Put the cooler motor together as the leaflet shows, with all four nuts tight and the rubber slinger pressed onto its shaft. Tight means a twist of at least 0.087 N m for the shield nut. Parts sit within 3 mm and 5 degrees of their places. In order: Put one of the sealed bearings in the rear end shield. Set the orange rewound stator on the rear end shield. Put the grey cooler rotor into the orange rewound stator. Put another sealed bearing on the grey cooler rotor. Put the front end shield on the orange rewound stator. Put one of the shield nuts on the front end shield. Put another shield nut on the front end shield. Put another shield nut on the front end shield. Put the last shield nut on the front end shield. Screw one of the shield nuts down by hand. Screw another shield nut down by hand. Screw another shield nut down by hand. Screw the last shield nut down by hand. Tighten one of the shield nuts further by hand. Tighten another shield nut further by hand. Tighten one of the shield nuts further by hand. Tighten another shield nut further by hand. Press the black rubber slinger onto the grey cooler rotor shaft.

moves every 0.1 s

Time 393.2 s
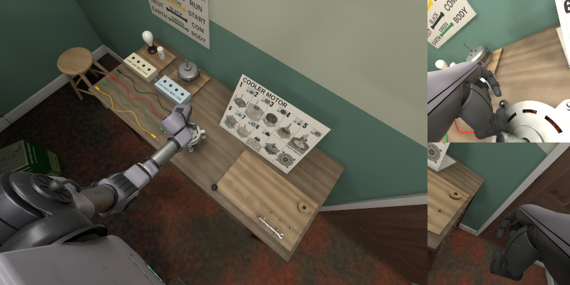C569 R600684188499600500575501566008t515530609i522563609m505543574r489540566l473538559e551603104 L471713365501600508493508401011t515473609i522437610m505456574r489460566l473462559e432646267 E540569

L500486501500482500500t500497499
L500493500500491500500
L500498500t500498500
Lt500499500
hold
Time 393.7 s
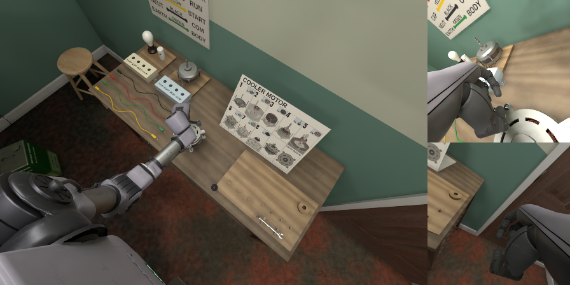C569 R600684188499600500575501566008t515530609i522563609m505543574r489540566l473538559e551603104 L471711366500600508505508400008t515470608i522437610m505456574r489460566l473462559e434646267 E540569

hold
hold
L501500500
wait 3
L505490496500518500500
L511479491500535500500
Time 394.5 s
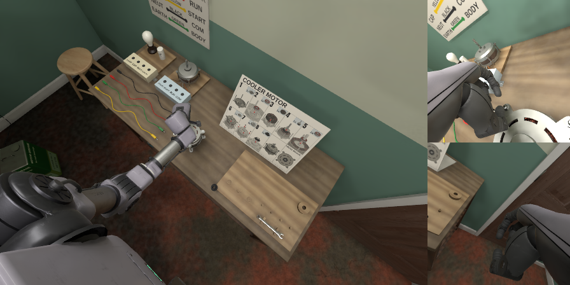C569 R600684188499600500575501566008t515530609i522563609m505543574r489540566l473538559e551603104 L471710365500600508503508400008t516469608i522437610m505456574r489460566l473462559e433646266 E540569

L513477488500543501500
L516482486500544500500
L519488485500544499500
L520492484500544499500
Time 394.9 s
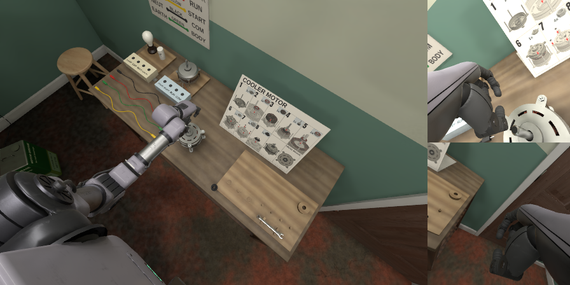C569 R600685188499600500575501566008t515530609i522563609m505543574r489540566l473538559e551603104 L479702359504600507438508422008t515469608i522437610m505456574r489460566l473462559e421644268 E540569

L521495485499544499500
L521500485499545499500
L520509485499547500500
L517517487499545500500
